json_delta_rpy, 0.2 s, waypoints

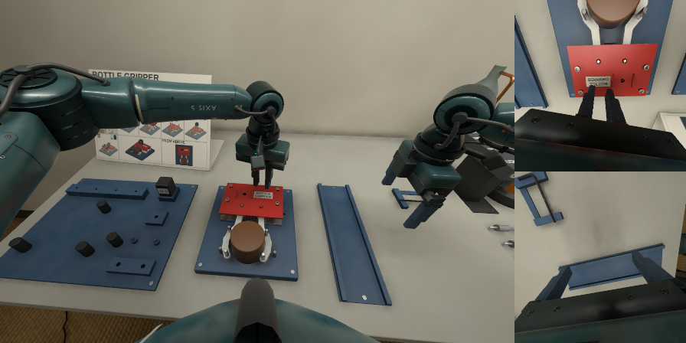R 400 -310 937, 0 0 -100, -100 9 0, 110. L 475 -12 917, 1 -1 -100, 34 94 0, 20. Base. Head 0 42. Camera 113 0 1278, 74 0 -67, 0 -100 0

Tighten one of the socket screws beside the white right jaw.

{"right": {"position": {"x": 0.0, "y": -0.1, "z": 0.0}}, "left": {"position": {"x": 1.4, "y": -8.3, "z": -1.9}, "rotation": {"roll": 0.0, "pitch": 0.0, "yaw": 15.0}}, "base": {"forward": 0.2, "left": 0.2, "turn_left": -0.1}, "head": {"pan": -0.2, "tilt": 0.0}}
